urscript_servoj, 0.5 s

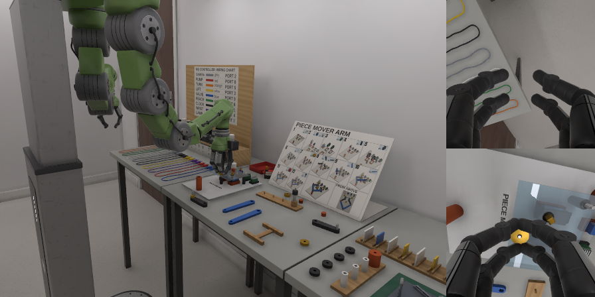R joints -21 9 18 78 130 134 139, 492 -40 68, 0 0 -100, 98 21 0, 0, tips 19 -7 146, 18 3 145, -18 5 146, -18 -5 146. L joints 66 -20 72 66 107 163 16, 236 550 195, 0 0 -100, -91 43 0, 30, tips 18 23 147, 18 -23 147, -18 -23 146, -18 23 147. Torso joints 764. Base. Camera -246 -998 480, 59 76 -25, 79 -61 2
servoj([-0.3665, 0.1621, 0.3161, 1.3700, 2.2683, 2.3426, 2.4243]) # right
rq_move(255) # right
set_thumb([0.019, -0.007, 0.146]) # right
set_index([0.018, 0.003, 0.145]) # right
set_middle([-0.018, 0.005, 0.146]) # right
set_ring([-0.018, -0.005, 0.146]) # right
servoj([1.1568, -0.3499, 1.2531, 1.1548, 1.8700, 2.8364, 0.2736]) # left
rq_move(195) # left
set_thumb([0.018, 0.023, 0.147]) # left
set_index([0.018, -0.023, 0.147]) # left
set_middle([-0.018, -0.023, 0.146]) # left
set_ring([-0.018, 0.023, 0.147]) # left
set_torso([0.764])
set_base([0.000, 0.000, 0.0000])

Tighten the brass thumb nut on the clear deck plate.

servoj([-0.3631, 0.1475, 0.3499, 1.3684, 2.2559, 2.3723, 2.2826]) # right
set_thumb([0.019, 0.007, 0.139]) # right
set_index([0.018, -0.015, 0.135]) # right
set_middle([-0.018, -0.015, 0.134]) # right
set_ring([-0.018, 0.016, 0.134]) # right
servoj([1.1577, -0.3506, 1.2539, 1.1547, 1.8701, 2.8366, 0.2728]) # left
set_thumb([0.018, 0.023, 0.146]) # left
set_base([0.000, 0.000, 0.0001])
